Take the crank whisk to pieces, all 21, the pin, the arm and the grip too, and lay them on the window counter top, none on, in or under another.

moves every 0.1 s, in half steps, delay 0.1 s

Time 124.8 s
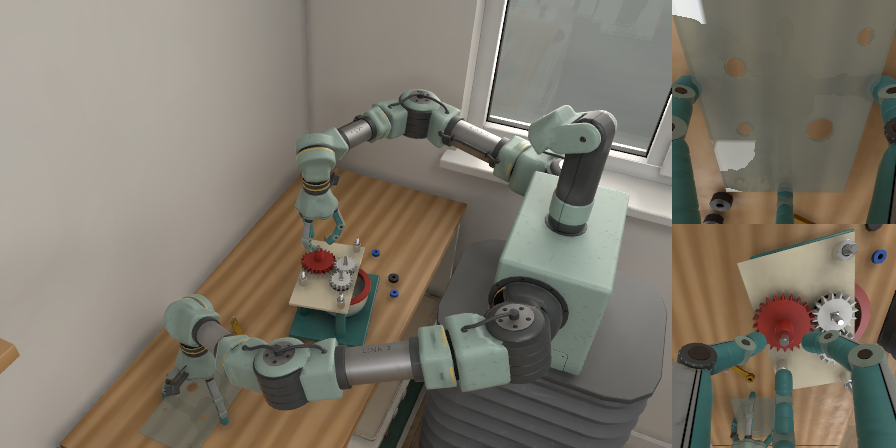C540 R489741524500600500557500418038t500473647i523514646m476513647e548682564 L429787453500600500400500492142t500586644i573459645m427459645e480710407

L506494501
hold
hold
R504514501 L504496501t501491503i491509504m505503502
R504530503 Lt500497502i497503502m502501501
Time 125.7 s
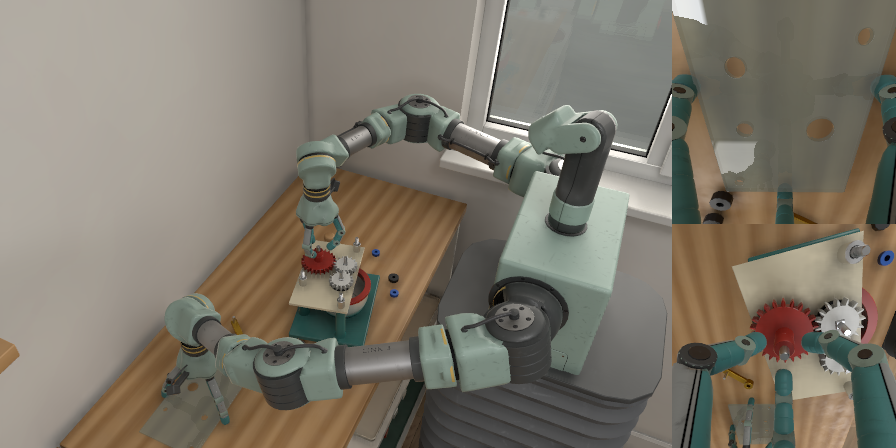C540 R489749525500600500557500417038t500473647i523514646m476513647e548687564 L429787454500600500400500492142t500588644i575458645m425458644e480710407

R504514499t500505500i496498500 Lt500509493i510494492m491494493
R504508499t500505500i496498500m504498500 Lt500507495i507495494m493495494
Rt500505500i496498500m504498500 Lt500504498i504497497m496496496
Rt500505500i496497500m504498500
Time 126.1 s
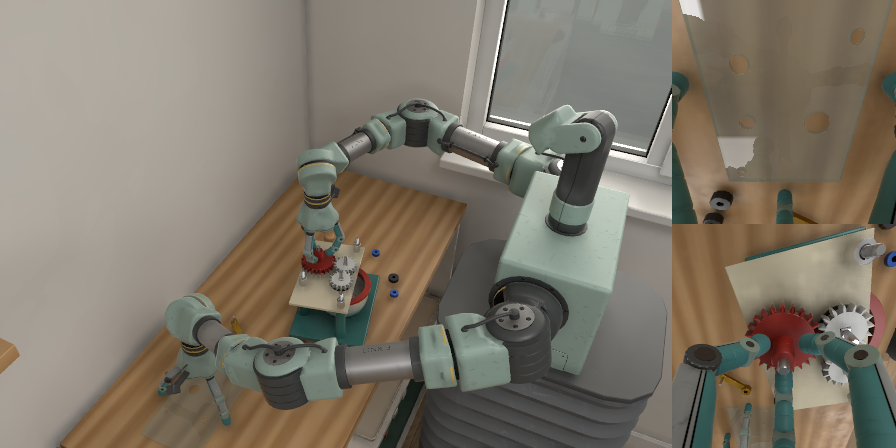C540 R489751525500600500557500418029t500478647i520512646m480511647e548688564 L429787454500600500400500492142t500596638i582453638m418453639e480710407

Rt500505500i496497500m504498500 Lt500499501
Rt500505500i496497500m504497500
Rt500503500i496498500m504497500
Rt500500499i496498500m501500500
